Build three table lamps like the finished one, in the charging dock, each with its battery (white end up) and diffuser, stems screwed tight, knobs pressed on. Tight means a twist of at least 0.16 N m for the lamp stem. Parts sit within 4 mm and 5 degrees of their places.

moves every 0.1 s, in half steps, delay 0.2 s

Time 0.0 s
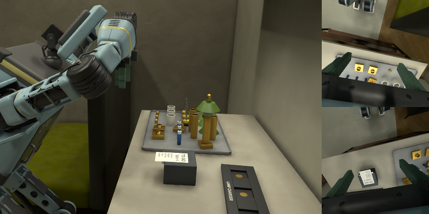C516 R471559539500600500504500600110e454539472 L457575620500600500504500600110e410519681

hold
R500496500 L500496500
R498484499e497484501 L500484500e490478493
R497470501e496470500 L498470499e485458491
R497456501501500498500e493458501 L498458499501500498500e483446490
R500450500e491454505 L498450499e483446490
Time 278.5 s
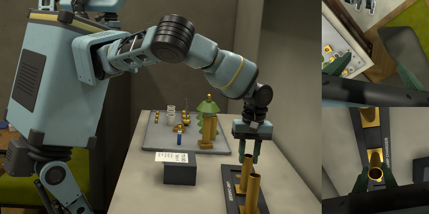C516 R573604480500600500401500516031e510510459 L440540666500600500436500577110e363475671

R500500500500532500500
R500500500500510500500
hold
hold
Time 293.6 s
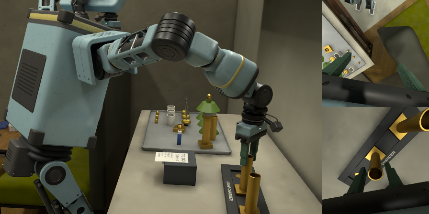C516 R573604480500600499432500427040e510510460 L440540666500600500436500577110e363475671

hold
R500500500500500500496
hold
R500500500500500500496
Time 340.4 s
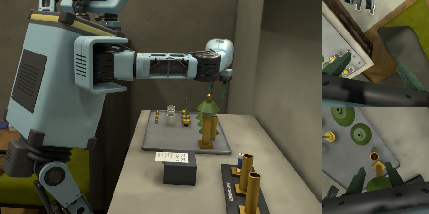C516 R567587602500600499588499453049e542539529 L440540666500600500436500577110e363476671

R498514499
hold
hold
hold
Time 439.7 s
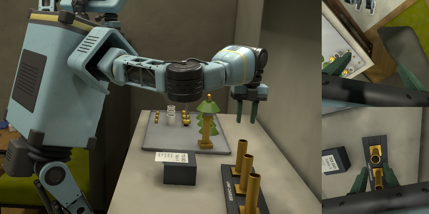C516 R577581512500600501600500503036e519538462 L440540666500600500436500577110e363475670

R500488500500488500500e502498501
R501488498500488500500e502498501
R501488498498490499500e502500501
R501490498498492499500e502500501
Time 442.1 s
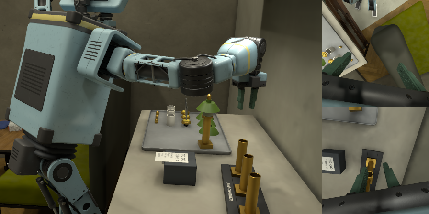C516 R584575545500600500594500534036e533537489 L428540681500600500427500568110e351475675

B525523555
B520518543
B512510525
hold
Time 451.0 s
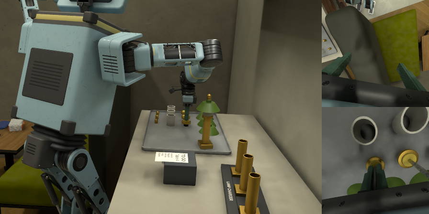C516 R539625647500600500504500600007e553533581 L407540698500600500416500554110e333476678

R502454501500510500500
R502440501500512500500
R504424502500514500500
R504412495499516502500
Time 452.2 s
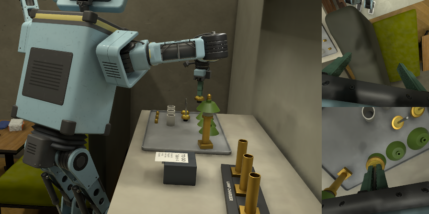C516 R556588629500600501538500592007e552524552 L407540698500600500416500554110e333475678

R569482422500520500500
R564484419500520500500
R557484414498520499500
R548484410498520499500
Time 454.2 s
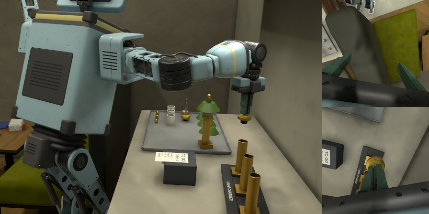C516 R580579524499600500592501539007e511535491 L407540698500600499416500554110e333476679

R487502395498522499500
R484504396498520499500e464500483
R484504396500520500500
R484506396500520500500
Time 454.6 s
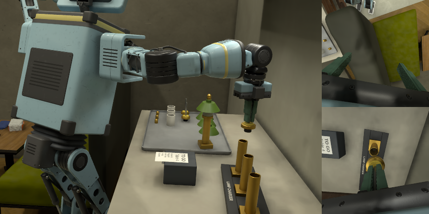C516 R577579501500600500597500524007e502533487 L407540698500600500416500554110e333475678

R486506397497520501500e483502494
R487504399498520499500
R487504399500520500500
R487502399500520500500
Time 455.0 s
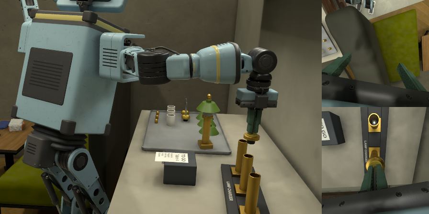C516 R574580479500600500600500509007e498534486 L407540698500600500416500554110e333475678

R488500411498518499500
R490500422498516499500e515502505
R490500436498512499500
R493502448500510500500
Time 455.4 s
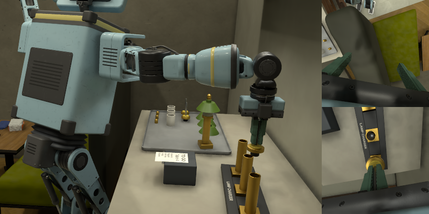C516 R572581459500600500600500496007e500533486 L407540698500600500416500554110e333475678

R495502463499508502500
R497502474
R498500486498502499500
hold
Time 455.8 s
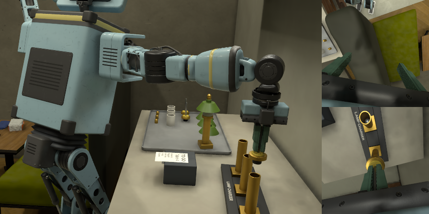C516 R570581450499600500599501490007e504532488 L407540698500600500416500554110e333475678

hold
hold
R499508502
R499518502
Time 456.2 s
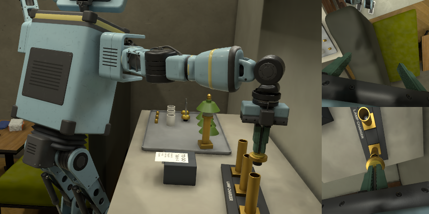C516 R570581449500600500599500489007e504532488 L407540698500600500416500554110e333475678

R500524500
R500526500
R499522502
R497516501
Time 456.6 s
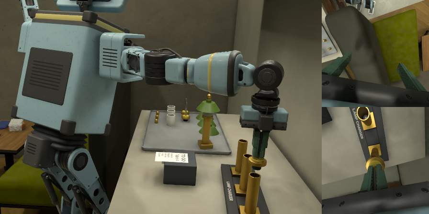C516 R570586449500600500599500489007e503535487 L407540698500600500416500554110e333475678

R498508499
hold
R500500500
hold
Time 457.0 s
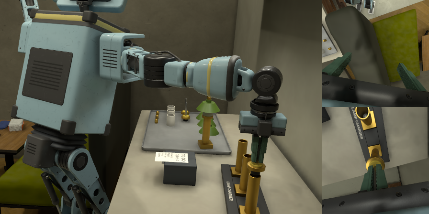C516 R570588449500600500599500489007e503536487 L407540698500600500416500554110e333475678

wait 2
R497500501
R497502501
R500504500
R500504500
R500504500
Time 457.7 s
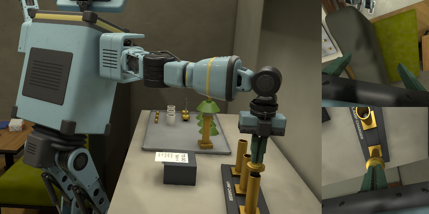C516 R570589450500600500599500489007e502536487 L407540698500600500416500554110e333475678

R498504499
R500506500
R500506500
R500506500502500501500
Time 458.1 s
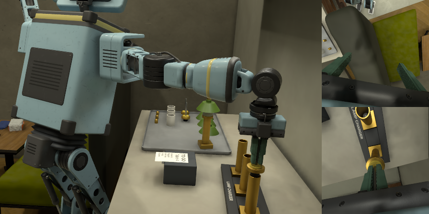C516 R570590449500600500599500489007e502537487 L407540698500600500416500554110e333475678

R500504500
R499504502
R499504502
R498504499
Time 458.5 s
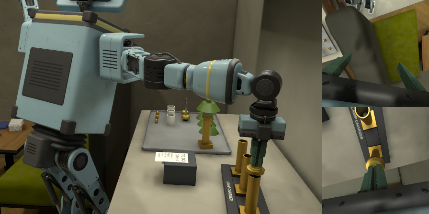C516 R570591449500600501599500489007e503537487 L407540698500600500416500554110e333475678

R498504499
R500504500
R500506500
R500506500
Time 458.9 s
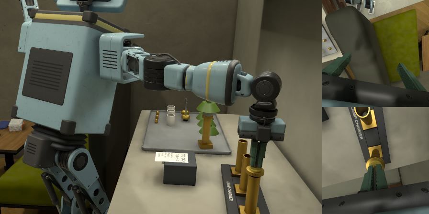C516 R570592449500600500599500489007e502538487 L407540698500600500416500554110e333475678

R500504500
R499504502
R499504502
R498504499
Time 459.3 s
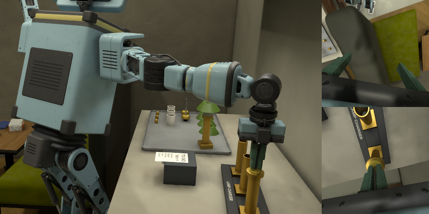C516 R570593449500600500599500489007e503538487 L407540698500600500416500554110e333475678

R498506499
hold
R500500500
hold
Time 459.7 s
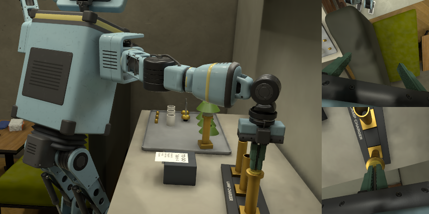C516 R570594449500600500599500489007e502538487 L407540698500600500416500554110e333475678

hold
hold
hold
hold
R498502499
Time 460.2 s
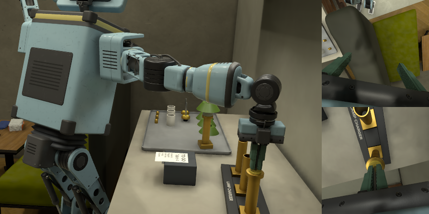C516 R570594449500600500599500489007e503538487 L407540698500600500416500554110e333475678

R498506499
R498510499
R500512500
R500514500
hold
R498516499
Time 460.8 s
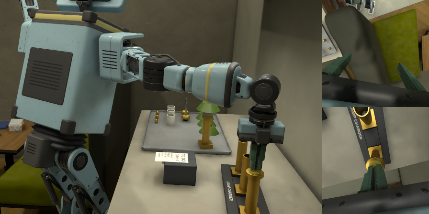C516 R570594449500600500599500489007e503538487 L407540698500600500416500554110e333475678

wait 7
R501504498
R501508498
R498510499
R500500500
hold
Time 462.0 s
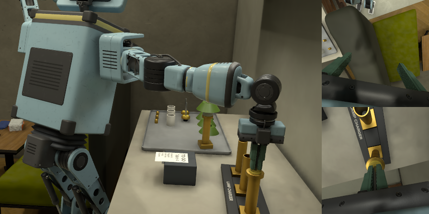C516 R570594449500600500599500489007e503538487 L407540698500600500416500554110e333475678

hold
hold
hold
hold
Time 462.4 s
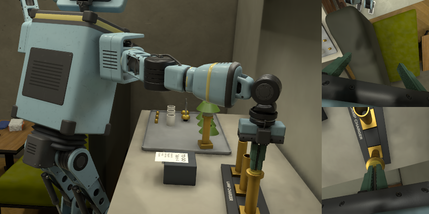C516 R570594449500600500599500489007e503538487 L407540698500600500416500554110e333475678

hold
R500498500
R500496500
R500494500
hold
R499498502
hold
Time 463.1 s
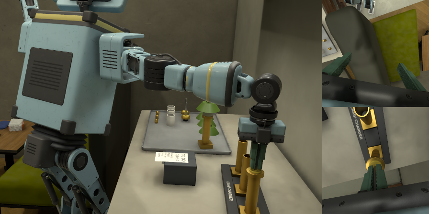C516 R570593449500600501599500489007e503538487 L407540698500600500416500554110e333475678

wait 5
R500500500
R500506500
R500512500
R500514500
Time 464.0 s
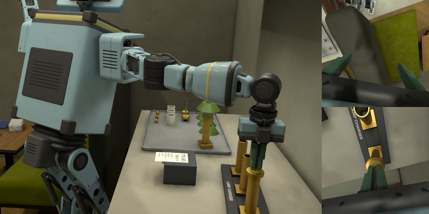C516 R570593449500600501599500489007e503538487 L407540698500600500416500554110e333475678

R500516500
R500520500
R500524500
hold
R500526500
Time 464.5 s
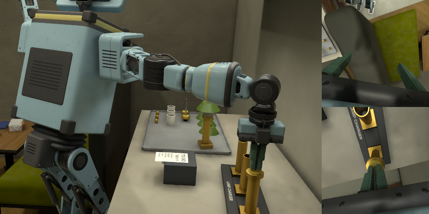C516 R570594449500600500599500489007e503538487 L407540698500600500416500554110e333475678

hold
R501526498
hold
R501526498
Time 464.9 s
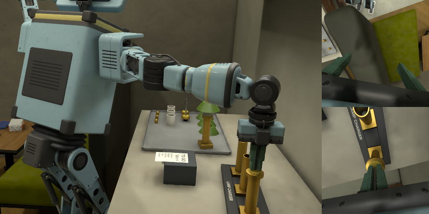C516 R570594450500600500599500489007e503538487 L407540698500600500416500554110e333475678

hold
R501526498
R501526498
R501526498
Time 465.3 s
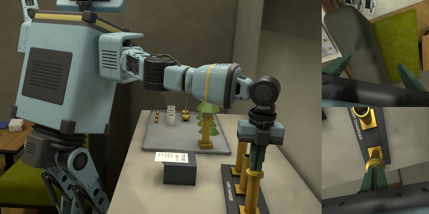C516 R570595450500600500599500489007e503539487 L407540698500600500416500554110e333475678

R501528498
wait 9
R501512498
R501520498
R498518499
R498514499
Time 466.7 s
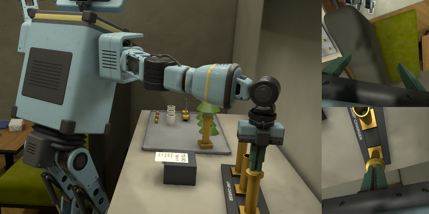C516 R570595450500600500599500489007e503538487 L407540698500600500416500554110e333475678

R499512497
R501508498
R500504500
R500502500
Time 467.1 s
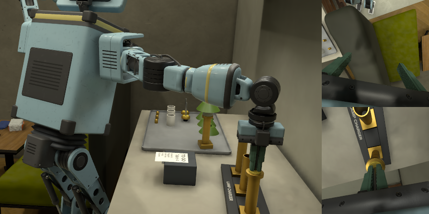C516 R570595450500600500599500489007e503538487 L407540698500600500416500554110e333475678

R500500500
hold
hold
hold
hold
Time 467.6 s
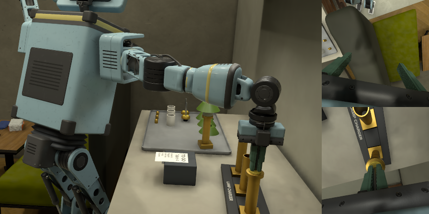C516 R570595450500600500599500489007e503538487 L407540698500600500416500554110e333475678

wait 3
R499498502
R499496502
R498494499
R498494499
hold
hold
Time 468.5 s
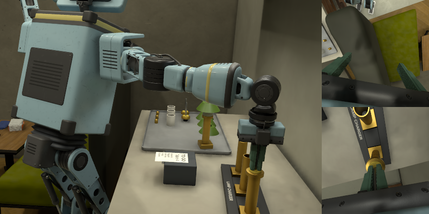C516 R570594450500600500599500489007e502538487 L407540698500600500416500554110e333475678

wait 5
R500500500
R500502500
R500504500
R500504500
hold
hold
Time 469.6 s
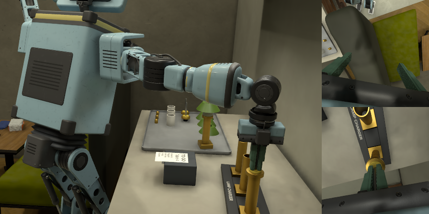C516 R570594450500600501599500489007e503538487 L407540698500600500416500554110e333475678

hold
R500500500500500500517
hold
hold
hold
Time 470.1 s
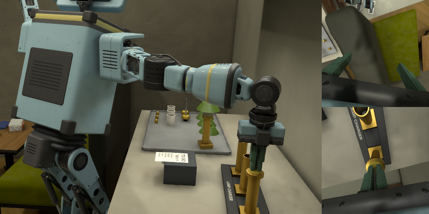C516 R570595449500600500599500489020e503538487 L407540698500600500416500554110e333475678

hold
hold
R499488502
R499472502500500500505
R500454500
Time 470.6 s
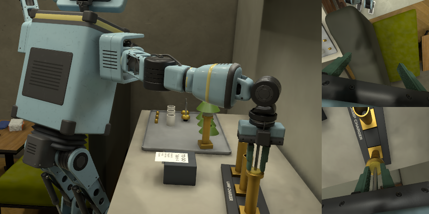C516 R570594450500600501599500489024e502537487 L407540698500600500416500554110e333475678

R498440499500502500504
R500424500
R500416504500500500500
R506426536500494500500e491470500
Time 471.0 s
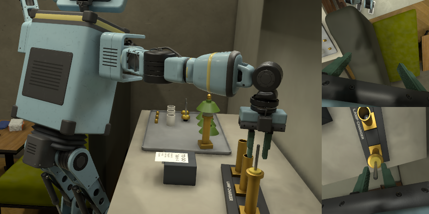C516 R570581450500600500599500488028e503531487 L407540698500600500416500554110e333475678

R510446569500490500504
R513474592500486500500
R513494601500484500503
R516502604502482501500
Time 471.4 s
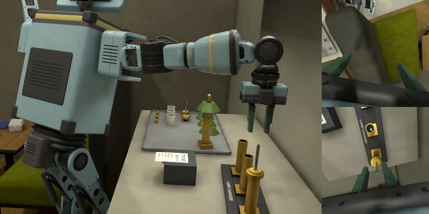C516 R571569462500600500600500495032e499525487 L407540698500600500416500554110e333475678

R516502604502482501500e501508498
R517502607502482501500
R517502605500482500504
R517502607500482500500
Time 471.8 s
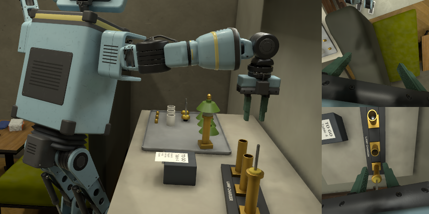C516 R574569484500600500600500508035e498526486 L407540698500600500416500554110e333475678

R515502606502484501500e526506510
R513504605502484501500
R513504605502482501505
R513504605500482500500e540506519
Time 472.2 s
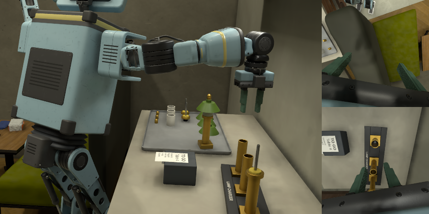C516 R577570507500600500598500521039e504526488 L407540698500600500416500554110e333475678

R512504607501482498500
R511506604501482498500
R508508605502482501504
R508508605502484501500e555510534
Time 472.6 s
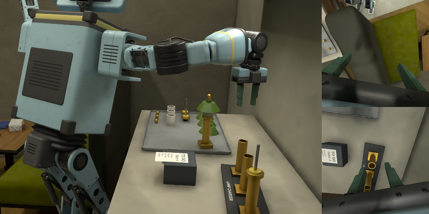C516 R580571530500600499594500534044e513527493 L407540698500600500416500554110e333475678

R507508605500484500500
R507508605500482500500
R507508603500482500504
R507508603500482500500
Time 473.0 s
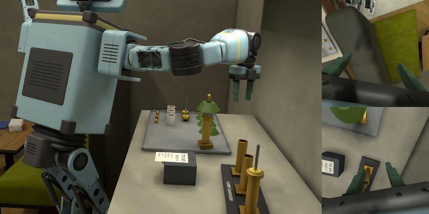C516 R581572553500600499589500546048e525528502 L407540698500600500416500554110e333475678

R507508605500482500503
R507506605500484500500
R506504600500484500500
R507504594503486499500
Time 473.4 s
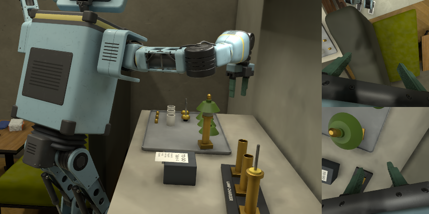C516 R583574575500600499582501557055e538532515 L407540698500600500416500554110e333475678

R507506580503488499500
R505508566500490500500
R503506556500490500503
R503504541500492500500
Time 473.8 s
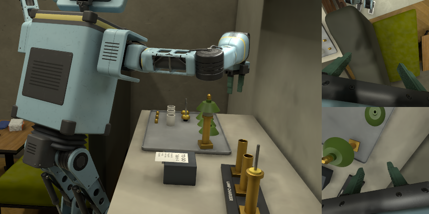C516 R584575593500600500576500565055e546536528 L407540698500600500416500554110e333475678

R503502528
R503502512
hold
R500500500
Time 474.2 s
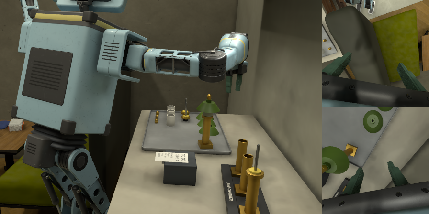C516 R584576600500600500574501567058e549538534 L407540698500600500416500554110e333475678

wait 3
R499500502500498500500
R496504509500496500500
R488510525503494499500e504496511
R479518545503490499500
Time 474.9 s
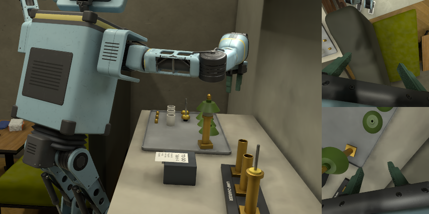C516 R584576600500600500573500568058e549538535 L407540698500600500416500554110e333475678

R469522563504484500500e511500529
R456534576504480502500
R444530588506476501500e515500549
R432532594506472501500e514492555
